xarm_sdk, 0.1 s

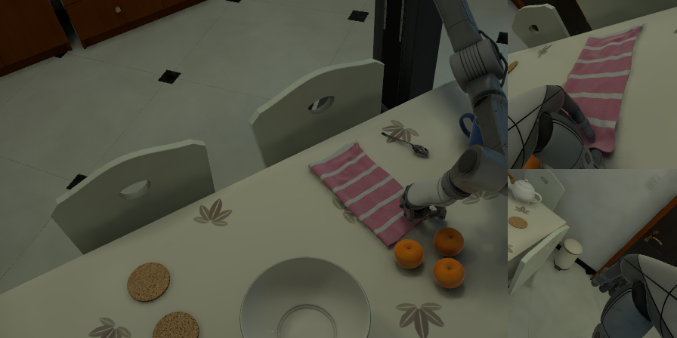R 553 103 401, 0 0 -100, 100 0 0, 104, tips 9 -10 133, 25 112 135, 7 113 135, -11 113 131. L 402 739 8, -10 3 -100, -74 66 9, 8, tips 17 -34 122, 18 -68 124, 7 -47 80, -11 -43 71. Camera 956 1273 1057, -20 -63 -75, -89 45 -13
right.set_servo_cartesian([552.8, 103.4, 400.7, -179.8, 0.0, 90.0])
right.set_gripper_position(850)
right.move_thumb(8.8, -10.0, 133.1)
right.move_index(24.9, 112.2, 134.9)
right.move_middle(6.5, 112.7, 135.3)
right.move_ring(-11.4, 113.1, 131.3)
left.set_servo_cartesian([402.5, 738.6, 7.6, 174.8, -2.3, -131.5])
left.set_gripper_position(63)
left.move_thumb(16.9, -33.8, 122.0)
left.move_index(18.3, -68.2, 124.2)
left.move_middle(7.0, -47.2, 80.2)
left.move_ring(-11.0, -43.2, 71.3)

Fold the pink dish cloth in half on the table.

right.set_servo_cartesian([552.6, 103.5, 400.8, -179.9, 0.0, 90.0])
left.set_servo_cartesian([392.7, 751.0, 11.0, 174.2, -2.0, -130.9])
left.set_gripper_position(59)
left.move_thumb(17.4, -33.8, 122.1)
left.move_index(18.3, -68.0, 124.1)
left.move_middle(6.9, -46.5, 79.8)
left.move_ring(-10.7, -43.5, 70.8)
